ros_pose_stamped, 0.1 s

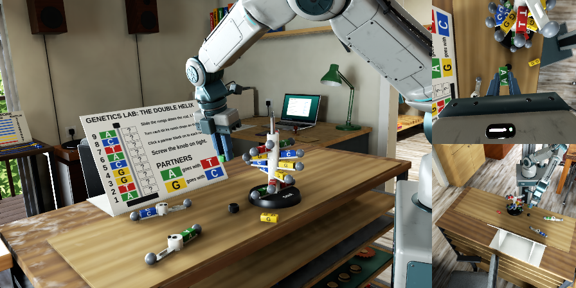R 566 -30 164, -7 -24 -97, -96 28 -1, 17. Camera 182 803 401, 43 -88 -22, -90 -43 -6
pose: {position: {x: 0.5664, y: -0.0298, z: 0.1644}, orientation: {x: 0.594, y: -0.795, z: 0.077, w: 0.099}}
gripper: {position: 0.0173}

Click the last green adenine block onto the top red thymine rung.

pose: {position: {x: 0.5297, y: -0.0647, z: 0.2053}, orientation: {x: 0.673, y: -0.728, z: 0.090, w: 0.096}}
gripper: {position: 0.0000}
